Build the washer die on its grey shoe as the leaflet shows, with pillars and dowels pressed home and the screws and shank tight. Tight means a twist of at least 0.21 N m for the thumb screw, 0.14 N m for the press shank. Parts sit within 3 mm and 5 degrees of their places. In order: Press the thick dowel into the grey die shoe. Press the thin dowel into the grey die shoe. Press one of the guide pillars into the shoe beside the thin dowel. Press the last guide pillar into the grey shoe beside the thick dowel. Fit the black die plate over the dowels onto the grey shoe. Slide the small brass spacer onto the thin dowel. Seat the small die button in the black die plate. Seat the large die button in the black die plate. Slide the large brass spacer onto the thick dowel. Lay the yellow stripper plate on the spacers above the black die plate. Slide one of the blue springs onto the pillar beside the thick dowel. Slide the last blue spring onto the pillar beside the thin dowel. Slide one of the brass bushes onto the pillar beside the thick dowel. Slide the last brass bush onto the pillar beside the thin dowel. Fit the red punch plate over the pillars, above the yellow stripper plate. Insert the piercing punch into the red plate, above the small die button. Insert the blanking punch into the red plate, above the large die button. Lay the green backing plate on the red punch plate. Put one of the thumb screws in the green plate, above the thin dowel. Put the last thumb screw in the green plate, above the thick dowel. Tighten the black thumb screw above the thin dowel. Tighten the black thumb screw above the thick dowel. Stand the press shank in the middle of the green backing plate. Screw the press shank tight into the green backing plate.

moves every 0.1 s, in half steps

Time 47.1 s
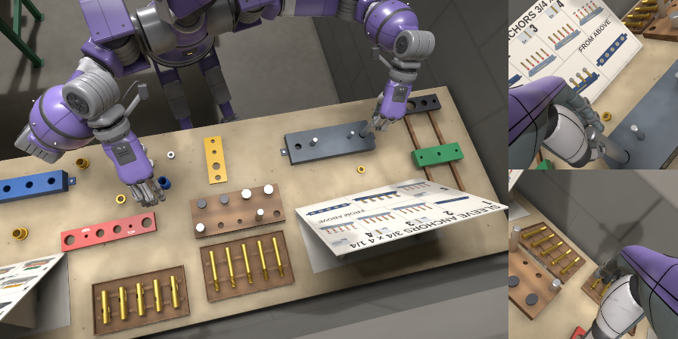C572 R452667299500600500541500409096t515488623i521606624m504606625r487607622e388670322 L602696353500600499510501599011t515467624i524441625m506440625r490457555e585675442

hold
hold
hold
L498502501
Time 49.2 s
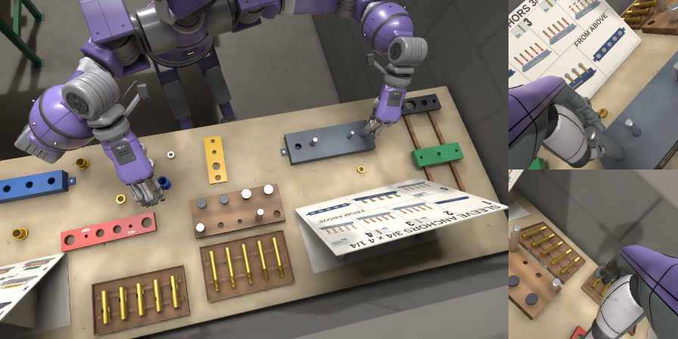C572 R452667300500600500541500409096t515488623i521606624m504606625r487607622e388670322 L601703352501600497510503599010t514466624i525443625m510439625r490457555e585675445

Lt505467485m495518491
hold
hold
L502510499t508471487i497512495m501516492
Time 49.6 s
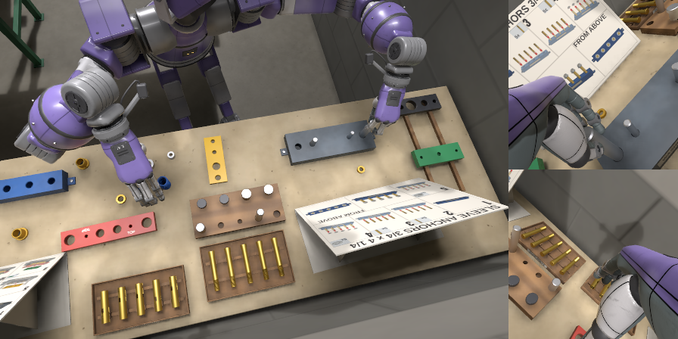C572 R452667300500600500541500409096t515488623i521606624m504606625r487607622e388670322 L601703353501600497510503599009t513466624i524444625m503440625r490457555e585675445

L502504499t507476491i497510496m502513494
L502500499t507480493i498508497m502512495
L502494499t506482494i498507497m501510495
L502490499t505484495m500510495
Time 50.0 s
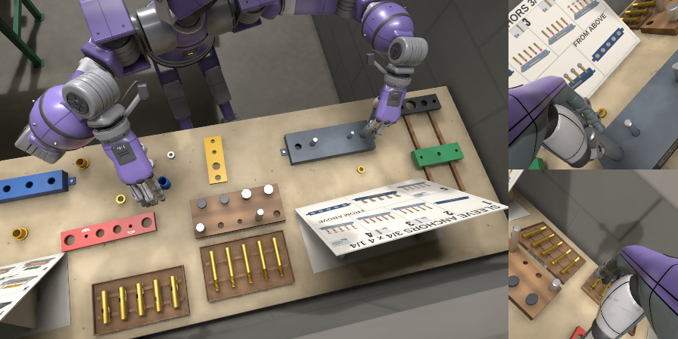C572 R452667300500600500541500409096t515488623i521606624m504606625r487607622e388670322 L601702353500600498510502599010t514466624i524443625m506440625r490457555e585675445

L500486500t505486496i498507498m500509496
L500486500t505486496i498507498
Lt504487496i498507498
hold
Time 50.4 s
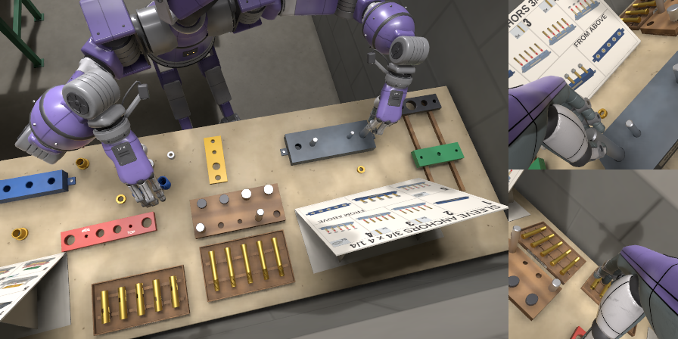C572 R452667299500600500541500409096t515488623i521606624m504606625r487607622e388670322 L601702353500600498510502599012t516467624i524442626m506439626r490457555e585675444

Lt502488496i498507497m500508496
L500494500t501491497i498505498m500506497
L498496501t500497499i500502499m500502499
Lt500501500i500499500m500499500
Lt500501500i500498500m500498500
Lt500502500i500498500m500498500
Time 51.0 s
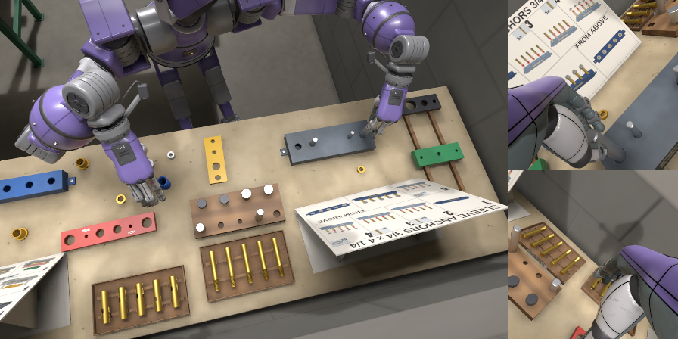C572 R452667299500600500541500409096t515488623i521606624m504606625r487607622e388670322 L601701353501600498510502599015t516469624i524440626m507438626r490457555e585675444

Lt500502500i500498500m500498500
Lt500505500i500493500m500495500r500501502
Lt500510500i500488500m500490500r500501505
Lt499509500i500488500m500491500r500502507
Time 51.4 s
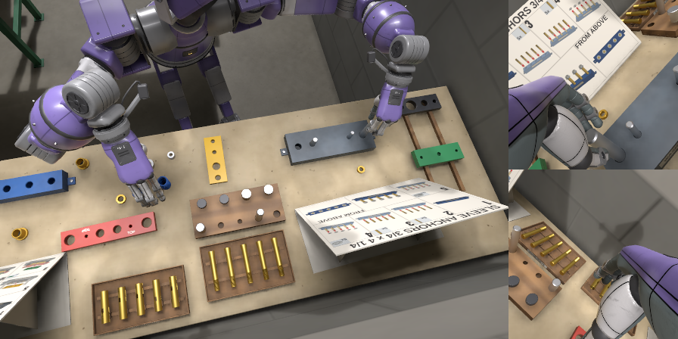C572 R452667299500600500541500409096t515488623i521606624m504606625r487607622e388670322 L601701353500600498510502599032t516477625i524430626m507429626r490458559e585675444

Lr500502506
Lr500501505
Li499500500
Lr500500502
hold
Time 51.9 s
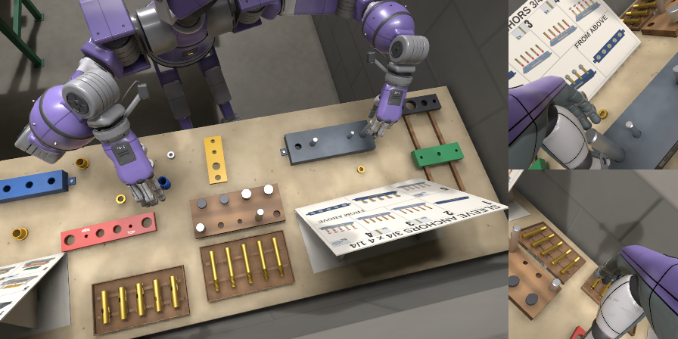C572 R452667299500600500541500409096t515488623i521606624m504606625r487607622e388670322 L601701353500600498510502599040t515481624i523426626m507426626r490460566e585675444

hold
hold
L500486500
L500472500
L497454499
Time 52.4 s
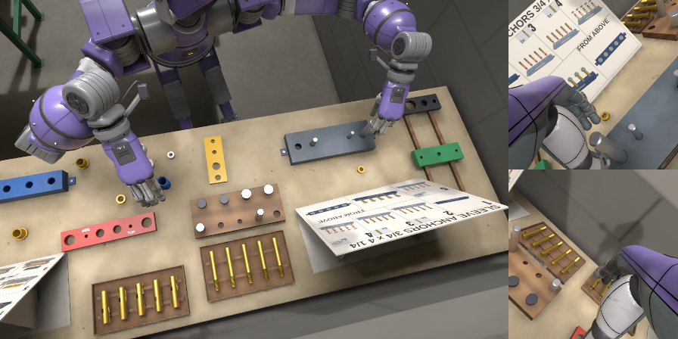C572 R452667300500600500541500409096t515488623i521606624m504606625r487607622e388670322 L601697353500600498510502599040t515481624i523426626m507426626r490460566e585675444

L492446495
L478454483
L461470470502502499500
L442484456503504501500
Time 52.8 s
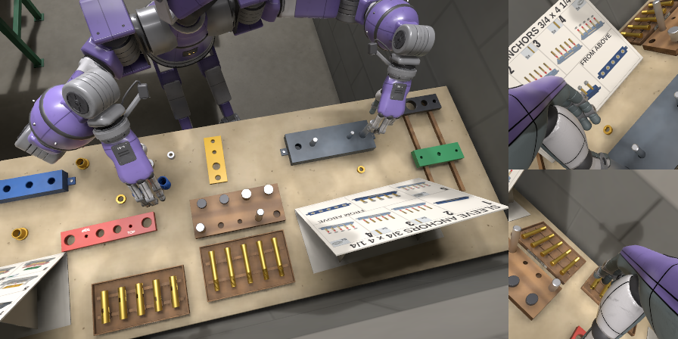C572 R452667300500600500541500409096t515488623i521606624m504606625r487607622e388670322 L595689348501600498511502599040t515481624i523426626m507426626r490460566e586674438

L433490447500504500500
L425494443500504500500
L423494444500504500500
L421496440
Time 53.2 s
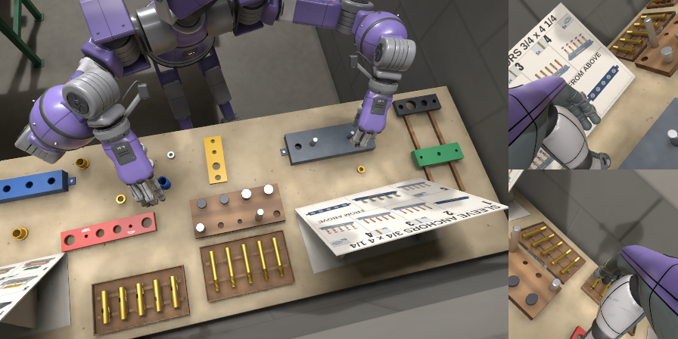C572 R452667300500600500541500409096t515488623i521606624m504606625r487607622e388670322 L582688338500600499513501599040t515481624i523426626m507426626r490460566e585676427

L421498440500504500500e492498437
L426498444
L424494445500504500500
L426496444500504500500
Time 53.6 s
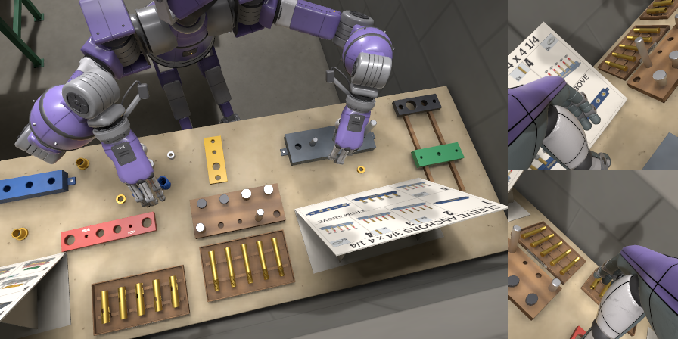C572 R452667300500600500541500409096t515488623i521606624m504606625r487607622e388670322 L564687325500600499516501599040t515481624i523426626m507426626r490460566e583675414

L424498441500504500500
L425498443
L422496442501502502500
L427498442
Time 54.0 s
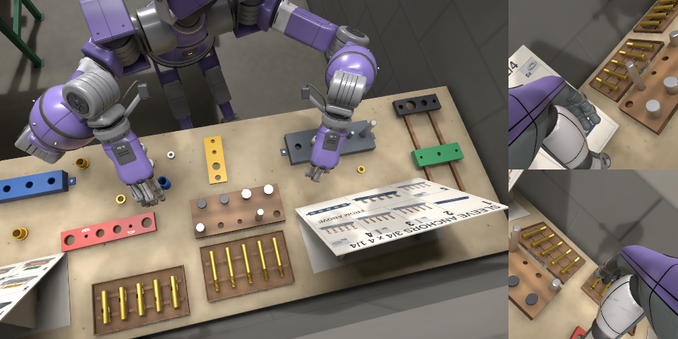C572 R452667300500600500541500409096t515488623i521606624m504606625r487607622e388670322 L549686313500600500518500598040t515481624i523426626m507426626r490460566e578675399

L428502441500502500500e464488438
L429504438
L428504436
L430508435
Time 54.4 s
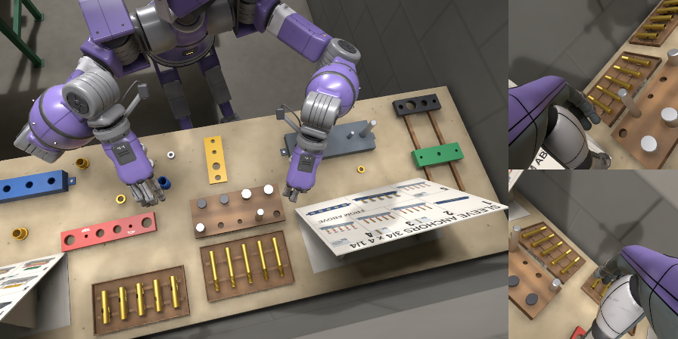C572 R452667300500600500541500409096t515488623i521606624m504606625r487607622e387670322 L536687302500600501519499598040t515481624i523426626m507426626r490460566e569673385

L431508437
L432508439
L439506446
L451512458
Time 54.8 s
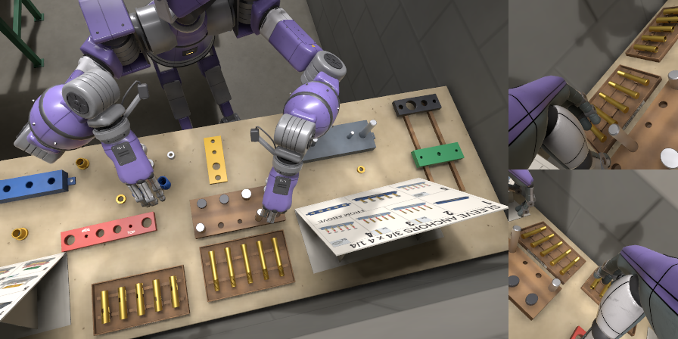C572 R452667299500600500541500409096t515488623i521606624m504606625r487607622e387670322 L521688288500600501519499598040t515481624i523426626m507426626r490460566e558671373

L466522471
L482532483
L490538492
L498542497e506518506
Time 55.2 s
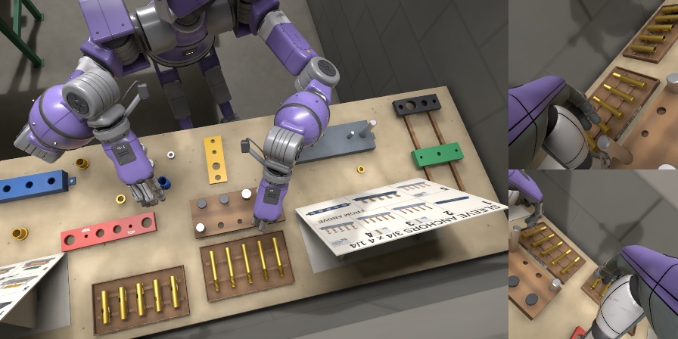C572 R452667299500600500541500409096t515488623i521606624m504606625r487607622e387670322 L517695285500600500519500598040t515481624i523426626m507426626r490460566e554674370

L499546498
L502540499
L500532500
L500518500
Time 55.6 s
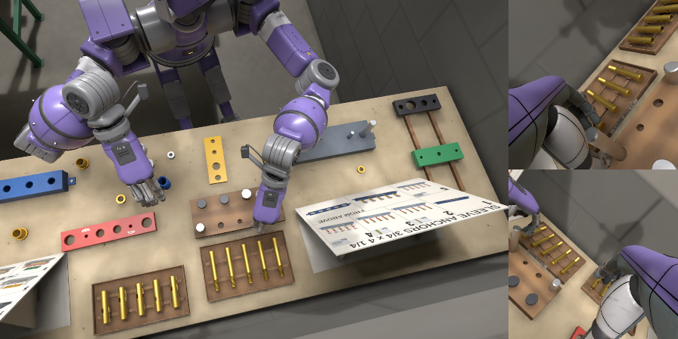C572 R452667299500600500541500409096t515488623i521606624m504606625r487607622e387670322 L517703285500600500519500598040t515481624i523426626m507426626r490460566e555678371

hold
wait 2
L499500503t500498500i500501500m499502499
Lt500494499i500504499m499504499r500500499
Lt500498500i500503500m500503500r500500501
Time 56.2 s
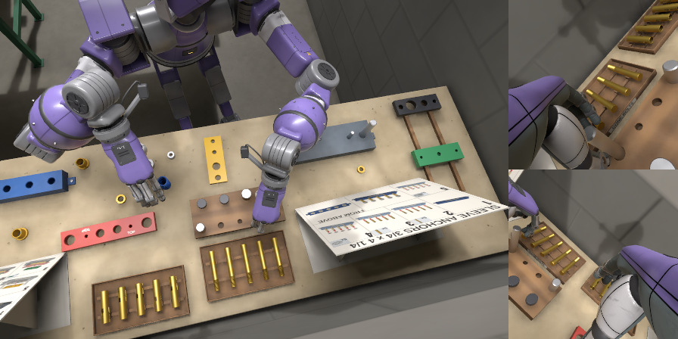C572 R452667299500600500541500409096t515488623i521606624m504606625r487607622e387670322 L517703285500600500519500598038t515479624i523426626m506427625r490460566e555678372

Lt500498500m500501500r500500501
Lt500494499i500503500m500503499r500500499
Lt500499500i500501500m500501500r500499500
Lt500499500i500503500m500502500r500499500
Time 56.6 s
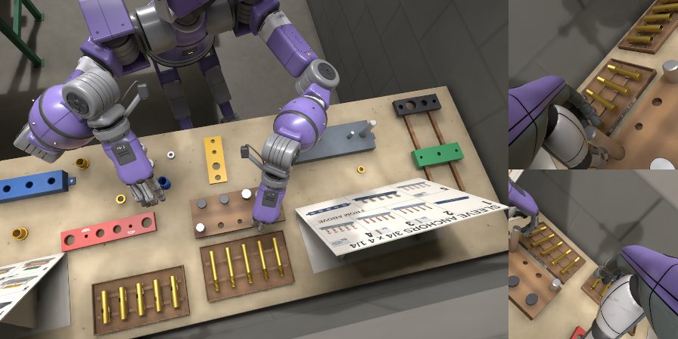C572 R452667299500600500541500409096t515488623i521606624m504606625r487607622e387670322 L517703285500600500519500598028t515474624i523431625m506431625r490460565e555678372

Lt500498501i500505500m500504501r500500501
hold
Lt500496500i500505500m500505500
Lt500495500i500505500m500506500
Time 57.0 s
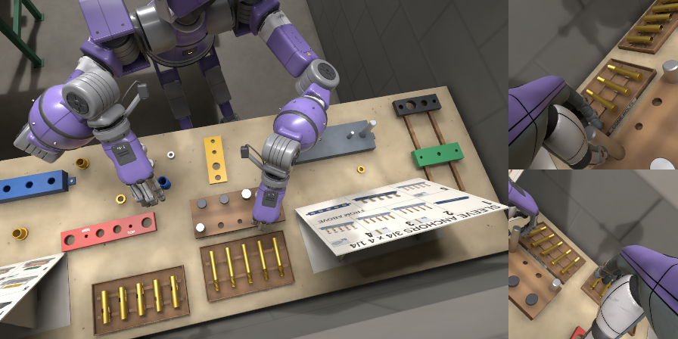C572 R452667299500600500541500409096t515488623i521606624m504606625r487607622e387670322 L517703285500600500519500598020t515471624i523436626m506436625r490460566e555678372

Lt500495500i500505500m500506500
Lt500496500i500506500m500505500
Lt500499499i500501499m500501499
Lt500491497i499504498m500504498r500500499
